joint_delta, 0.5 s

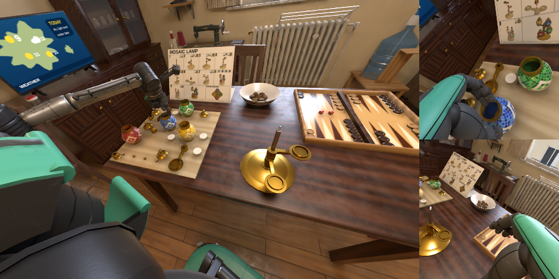R joints 83 64 -39 96 112 -80 -3, 512 -229 347, -10 37 -92, 73 66 19, 96, tips 15 -12 123, 21 106 124, 4 106 125, -13 107 122, -28 104 102. L joints 109 96 -100 109 52 -78 88, 462 555 130, 10 -5 -99, -36 -93 1, 40, tips 15 -19 125, 24 -74 125, 7 -75 125, -10 -41 66, -21 -39 60. Torso joints 189. Base. Head 35 37. Camera 154 50 476, 52 46 -72, 57 -81 -11

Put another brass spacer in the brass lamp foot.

Rt500500500 L454411517215523519451501t500500500i500500500m500500500r500500500l500500500 B500500500
